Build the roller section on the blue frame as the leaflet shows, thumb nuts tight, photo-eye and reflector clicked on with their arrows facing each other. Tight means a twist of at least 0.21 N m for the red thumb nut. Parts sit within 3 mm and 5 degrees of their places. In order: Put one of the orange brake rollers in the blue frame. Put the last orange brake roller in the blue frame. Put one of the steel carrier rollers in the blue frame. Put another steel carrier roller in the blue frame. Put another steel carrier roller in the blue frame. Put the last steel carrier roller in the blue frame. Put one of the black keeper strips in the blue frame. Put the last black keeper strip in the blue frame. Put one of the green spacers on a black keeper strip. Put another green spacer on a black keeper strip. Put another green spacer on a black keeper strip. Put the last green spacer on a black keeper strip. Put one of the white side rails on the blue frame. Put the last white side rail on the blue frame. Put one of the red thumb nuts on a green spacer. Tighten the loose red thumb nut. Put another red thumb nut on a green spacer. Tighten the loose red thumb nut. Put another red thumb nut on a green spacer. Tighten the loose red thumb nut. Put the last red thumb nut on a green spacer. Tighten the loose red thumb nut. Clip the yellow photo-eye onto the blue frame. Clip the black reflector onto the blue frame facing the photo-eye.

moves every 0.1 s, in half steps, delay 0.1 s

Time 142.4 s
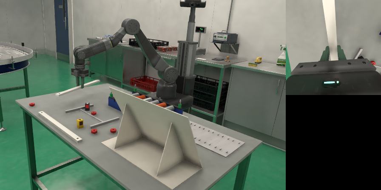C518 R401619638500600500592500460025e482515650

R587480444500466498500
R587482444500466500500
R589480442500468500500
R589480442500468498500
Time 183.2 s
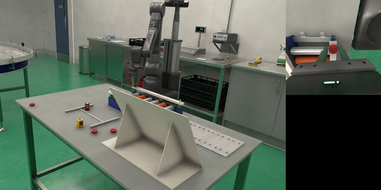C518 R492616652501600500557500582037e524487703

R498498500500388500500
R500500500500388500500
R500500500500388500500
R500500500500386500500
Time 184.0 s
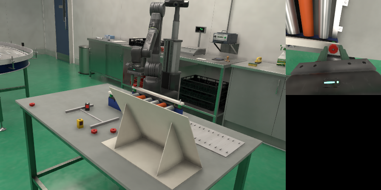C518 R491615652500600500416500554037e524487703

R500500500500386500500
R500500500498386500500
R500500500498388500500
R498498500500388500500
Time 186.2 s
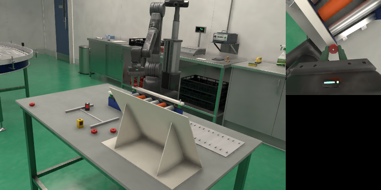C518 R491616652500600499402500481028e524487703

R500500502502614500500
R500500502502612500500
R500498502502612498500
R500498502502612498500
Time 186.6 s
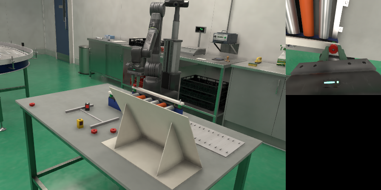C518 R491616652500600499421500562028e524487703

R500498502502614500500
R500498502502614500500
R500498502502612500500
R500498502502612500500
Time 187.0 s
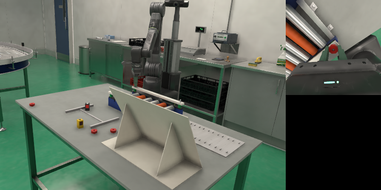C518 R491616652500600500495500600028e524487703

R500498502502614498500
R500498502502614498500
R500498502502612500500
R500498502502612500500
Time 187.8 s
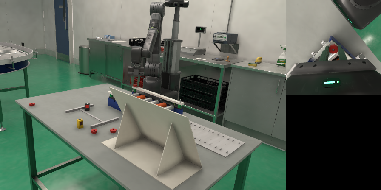C518 R491616652500600500600500500028e524487703

hold
R500498502500500500515
R500498502500500500509
hold
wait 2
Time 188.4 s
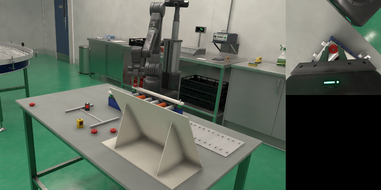C518 R491616652500600500600500495028e524487703

hold
R500500498500488500500
R500500498500446500500
R500500500500406500500
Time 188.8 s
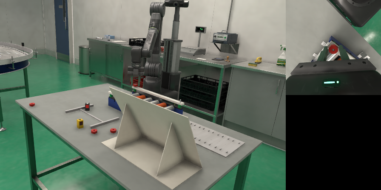C518 R492615652500600500600500499037e524487703

R500500500500390500500
R500500500500388500500
R498500500500388498500
R498500500500388498500
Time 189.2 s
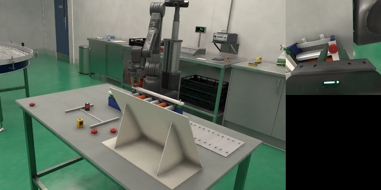C518 R492616652500600500573500569037e524487703

R500498500500386500500
R500498500500386500500
R500500502500388500500
R500500500500388500500
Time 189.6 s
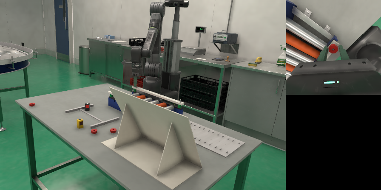C518 R491615652501600500495500600037e524487703

R500500500498386500500
R500500500498386500500
R500500500500388500500
R500500500500388500500
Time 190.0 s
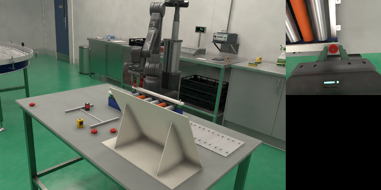C518 R492615652500600500421501562037e524487703

R498500500500388500500
R498500502500388500500
R500500500500386500500
R500500500500386500500
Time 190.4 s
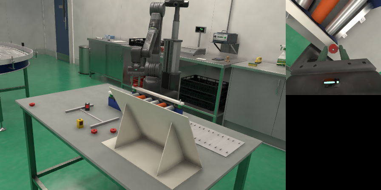C518 R491616652501600500402501481037e524487703

R500498500500388500500
R500498500498388500500
R500500500498388500500
R500500500500398500485
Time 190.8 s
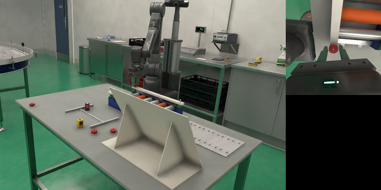C518 R491615652501600500450500413037e524487703

R500500500500438500500
hold
R500500502500498500500
hold
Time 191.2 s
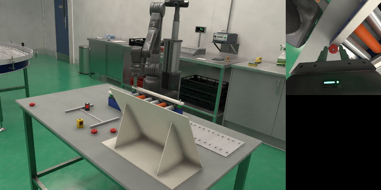C518 R492615652500600500496500400037e524487703

hold
R500500502500512500500
R500500502500552500500
R500500502502592500500
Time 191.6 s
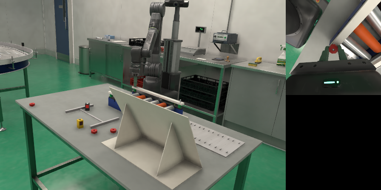C518 R492615652500600500493500400028e524487703

R500500502502610500500
R500500502502614500500
R500500502502614500500
R500500502502612500500
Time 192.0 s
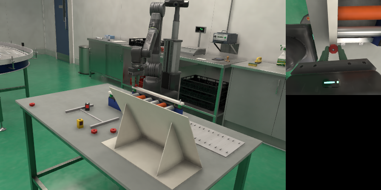C518 R491616652500600500426500433028e524487703

R500500502502612500500
R500500502502614498500
R500500502502614498500
R500500502502612498500
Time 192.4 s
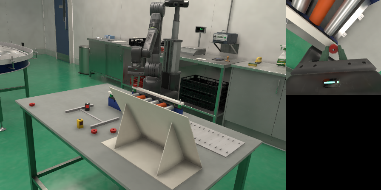C518 R491616652500600500401500513028e524487703

R500498502502612498500
R500498502500614498500
R500498502500614500500
R500498502500612500500
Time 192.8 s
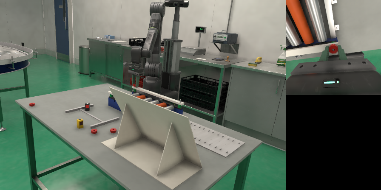C518 R491616652500600500445500583028e524487703

R500498502500612500500
R500498502500614500500
R500498502500614500500
R500498502500612498500
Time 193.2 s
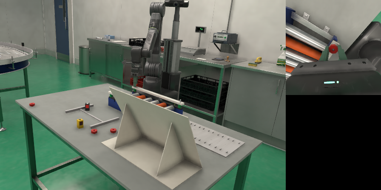C518 R491616652500600500527500596028e524487703

R500498500500612498500
R500498500502614500500
R500498500502614500500
R500498500500602500500
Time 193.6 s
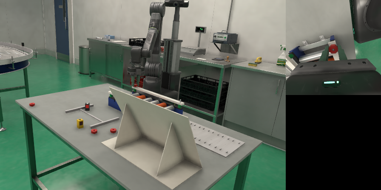C518 R491616652500600500590500543028e524487703

R500498500500560500500
R500498500500520500500
hold
hold
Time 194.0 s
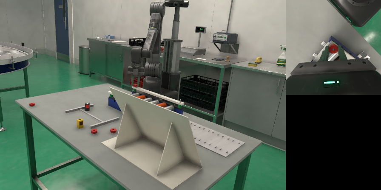C518 R491616652500600500600500496028e524487703

hold
hold
R500496502
hold
hold
R500496502500500500514
R500496502500500500509
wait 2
R500498500500488500500
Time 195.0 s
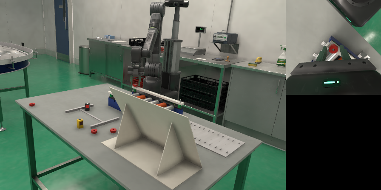C518 R491615653500600500600500496039e524487703

R500500500500448500500
R500500500500408500500
R500500500500390500500
R500500500500388500500
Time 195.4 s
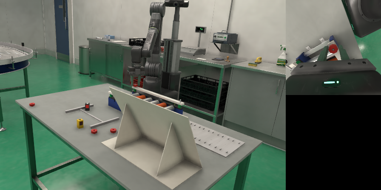C518 R492615653500600500590500543037e524487704

R500500500500388500500
R500500500500386498500
R498500500500386498500
R498500500500388500500
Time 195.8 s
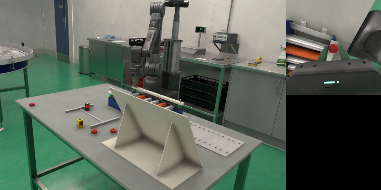C518 R492615652501600500527500596037e524487704

R500500502500388500500
R500500502500386500500
R500498500500386500500
R500498500498388500500
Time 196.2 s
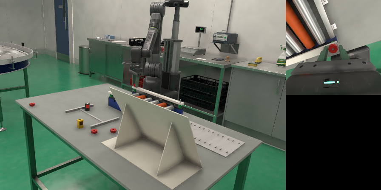C518 R491615653500600500445500583037e524487703

R500500500498388500500
R500500500500388500500
R500500500500388500500
R500500500500386500500
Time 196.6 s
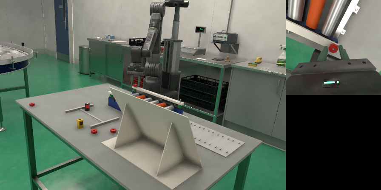C518 R492615653501600500401501513037e524487704

R498500500500386500500
R498500500500388500500
R500500500500388500500
R500500500500388500500
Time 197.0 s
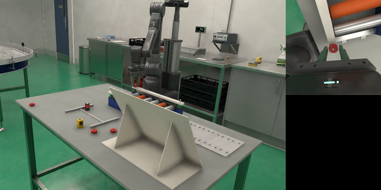C518 R491615652501600500425501434037e524487703

R500500500498388500500
R500500500498398500485
R500498502500438500500
hold
